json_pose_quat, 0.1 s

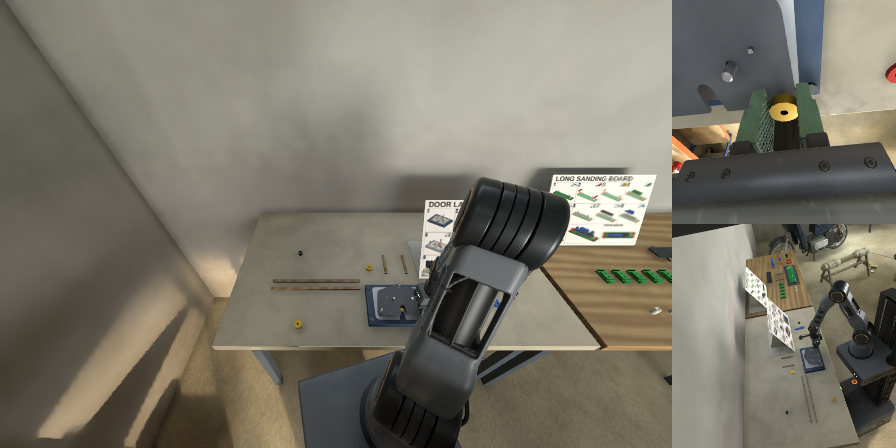R 280 -220 932, 0 0 -100, -21 -98 0, 24. Base. Camera 20 145 1615, 71 -19 -68, -26 -97 0
{"arm": {"position": [0.280, -0.220, 0.932], "rotation": [0.002, 0.995, -0.104, 0.001], "gripper": 0.024}, "base": [0.000, 0.000, 0.000]}

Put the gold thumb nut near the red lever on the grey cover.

{"arm": {"position": [0.280, -0.220, 0.931], "rotation": [0.002, 0.939, -0.345, 0.000], "gripper": 0.000}}
